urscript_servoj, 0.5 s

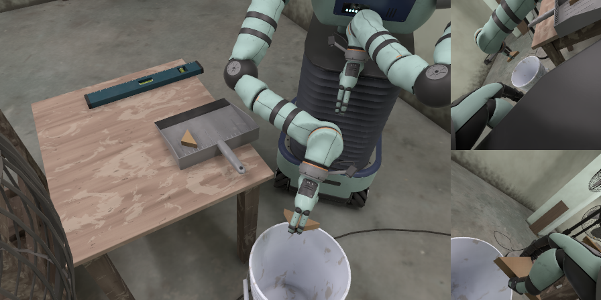R joints 71 28 -57 82 29 -90 108, 681 -66 547, 21 -4 -98, 96 -20 22, 34, tips 13 14 104, 18 59 105, 3 62 105. L joints 98 8 -99 136 150 163 -106, 277 -20 614, -9 0 -100, -100 0 9, 81, tips 13 10 103, 18 -89 104, 3 -90 105. Torso joints 44. Camera 1125 -92 1262, -64 -22 -74, -30 95 -3
servoj([1.2424, 0.4903, -0.9986, 1.4388, 0.4997, -1.5727, 1.8862]) # right
rq_move(148) # right
set_thumb([0.013, 0.014, 0.104]) # right
set_index([0.018, 0.059, 0.105]) # right
set_middle([0.003, 0.062, 0.105]) # right
servoj([1.7190, 0.1377, -1.7344, 2.3715, 2.6180, 2.8512, -1.8463]) # left
rq_move(0) # left
set_thumb([0.013, 0.010, 0.103]) # left
set_index([0.018, -0.089, 0.104]) # left
set_middle([0.003, -0.090, 0.105]) # left
set_torso([0.044])

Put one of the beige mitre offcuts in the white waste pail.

servoj([1.2731, 0.3950, -1.1019, 1.1902, 0.3594, -1.3555, 1.9049]) # right
rq_move(196) # right
set_thumb([0.014, 0.028, 0.102]) # right
set_index([0.017, 0.051, 0.103]) # right
set_middle([0.003, 0.056, 0.104]) # right
servoj([1.7235, 0.1365, -1.7330, 2.3736, 2.6194, 2.8546, -1.8457]) # left
